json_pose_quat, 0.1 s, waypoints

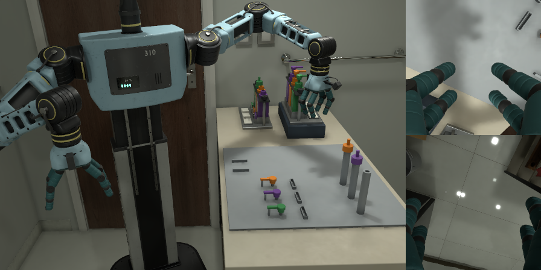R 470 -231 247, 0 0 -100, 0 100 0, 112, tips 19 -66 131, 19 66 131, -19 66 131, -19 -66 131. L 245 570 232, -1 -1 -100, 16 -99 1, 39, tips 19 27 131, 19 -28 131, -19 -28 131, -19 27 131. Base. Camera 1246 -187 720, -86 29 -43, 34 94 -4
{"right": {"position": [0.470, -0.231, 0.247], "rotation": [0.001, 0.000, -1.000, 0.000], "gripper": 0.112, "thumb": [0.019, -0.066, 0.131], "index": [0.019, 0.066, 0.131], "middle": [-0.019, 0.066, 0.131], "ring": [-0.019, -0.066, 0.131]}, "left": {"position": [0.245, 0.570, 0.232], "rotation": [0.004, 0.997, 0.079, -0.004], "gripper": 0.039, "thumb": [0.019, 0.027, 0.131], "index": [0.019, -0.028, 0.131], "middle": [-0.019, -0.028, 0.131], "ring": [-0.019, 0.027, 0.131]}, "base": [0.000, 0.000, 0.000]}

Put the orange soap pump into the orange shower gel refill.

{"right": {"position": [0.471, -0.231, 0.247]}, "left": {"position": [0.293, 0.583, 0.232], "rotation": [0.000, 0.988, 0.153, -0.002], "gripper": 0.038, "thumb": [0.019, 0.028, 0.131], "index": [0.019, -0.029, 0.131]}, "base": [0.000, 0.000, -0.001]}
